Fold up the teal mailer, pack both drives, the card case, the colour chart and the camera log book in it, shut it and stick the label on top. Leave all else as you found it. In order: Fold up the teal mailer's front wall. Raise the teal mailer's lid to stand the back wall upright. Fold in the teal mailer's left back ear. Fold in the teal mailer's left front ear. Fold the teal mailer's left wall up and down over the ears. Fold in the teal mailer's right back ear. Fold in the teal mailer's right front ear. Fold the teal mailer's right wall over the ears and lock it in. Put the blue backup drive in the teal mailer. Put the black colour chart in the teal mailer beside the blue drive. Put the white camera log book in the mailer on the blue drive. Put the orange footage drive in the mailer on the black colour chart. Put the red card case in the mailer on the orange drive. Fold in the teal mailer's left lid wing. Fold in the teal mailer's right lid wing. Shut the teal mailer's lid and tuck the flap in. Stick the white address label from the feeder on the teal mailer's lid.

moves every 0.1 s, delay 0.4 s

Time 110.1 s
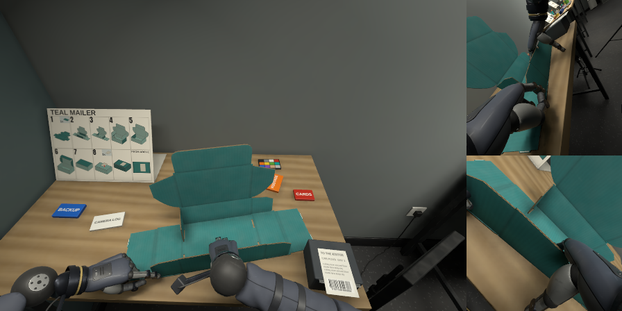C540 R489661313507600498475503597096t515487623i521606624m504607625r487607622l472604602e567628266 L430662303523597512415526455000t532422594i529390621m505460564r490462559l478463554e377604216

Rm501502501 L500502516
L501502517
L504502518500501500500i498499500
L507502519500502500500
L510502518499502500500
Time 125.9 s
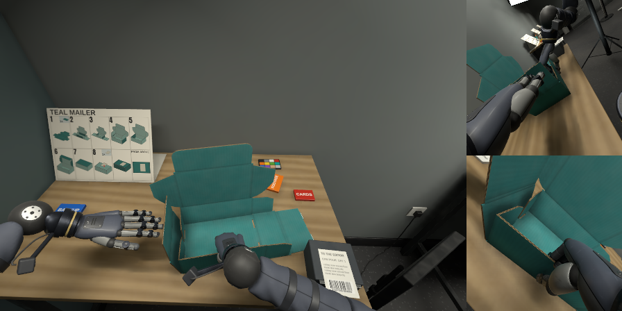C540 R491657316500600500474500597000t515539624i521551626m502550624r487549621l472549609e572627265 L428639318528596505406529481030t556396574i527357596m504345601r482355598l460377585e372600238

L511499503501501499500
L508500502m500500499
Lm500501501
Rt503539477i498474485
hold
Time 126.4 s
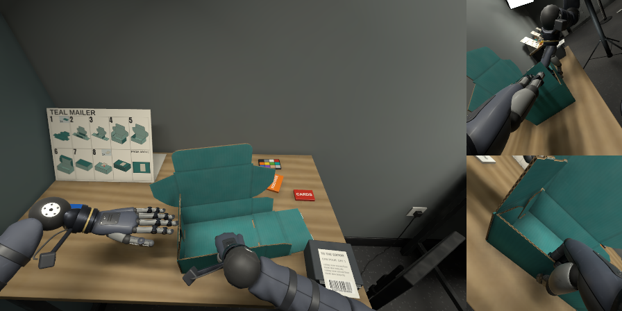C540 R491657316500600500474500597000t515539624i521551626m502550624r487549621l472549609e572627265 L436639320530595505406530483030t556396574i527357596m504345600r482355598l460377585e376603242

Lm500501502
hold
hold
Lm500501501
L500501501m500501501
hold
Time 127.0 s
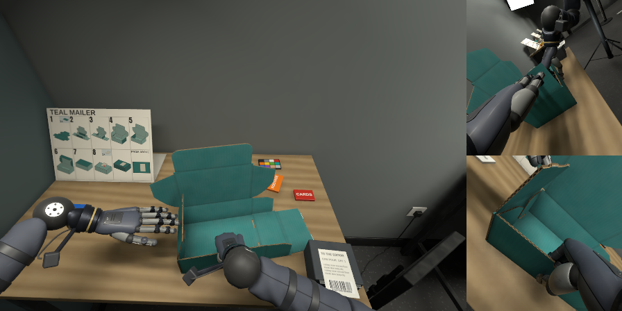C540 R491657316500600500474500597000t515539624i521551625m502550624r487549621l472549609e572627265 L438639320531595505406531483030t556396574i527357596m504346601r482355598l460377585e376604243

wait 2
Lt503502501i500502502
Lt518519512i498509511m500506506r500502502
Lt521547530i496521519m499521516r502510510l502503504
Lt500575544i495530522m499537521r503517515l505506507
Lt457590540i496529518m500536516r504527518l508512512
Lt441572522m500524508r503524513l509513511
Lt458542505m500512502r502521509
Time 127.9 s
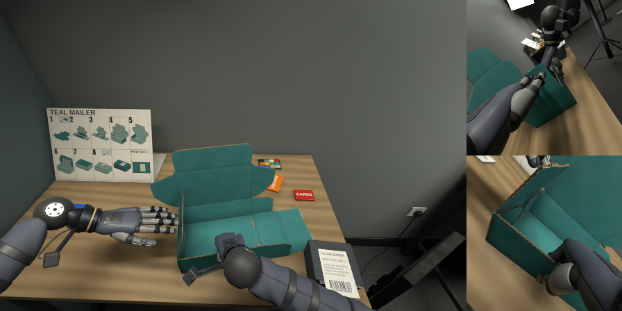C540 R491657316500600500474500597000t515539624i521551625m502550624r487549621l472549609e572627265 L438639321531595505406531483032t561400577i526359600m505347603r482356598l460377585e377604243

Lt482519497r501515505
Lt491507498m500503500r501509503l501503502
Lt494500500i500502501m500502500r500502500l501503503
L501499501t495490501i500513501m500510500r500506499l502509505
R500503499501500500500 L504498503i500515501m500512500r500509499l501510506
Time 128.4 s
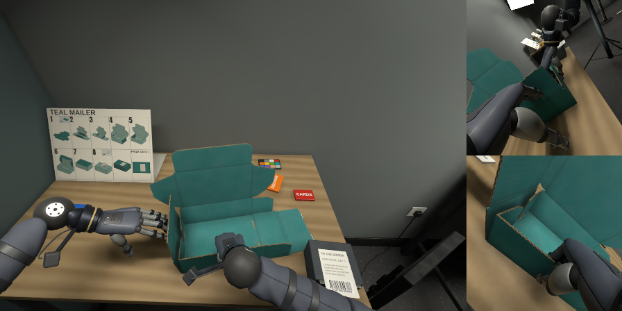C540 R491657316500600500474500597000t515539624i521551625m502550624r487549621l472549609e572627265 L438639321531595505406531483096t524505625i521394624m504391625r487388620l470392599e377604243

R500503498 L508495506t500488500i500512500m500512500r500511500
R500503498502501500500 L511492509500500499500t500492500i500511500m500512500r500512500l500504502
R500503498502501500500 L514490510i500505500m500512500r500512500l501508503
R500503498502500500500 L515490510500500499500t500496498i500505500m500505500r500509500l501509503
R501503498502500501500 L515492510500500498500t500491500i500504500m500505500l500510502
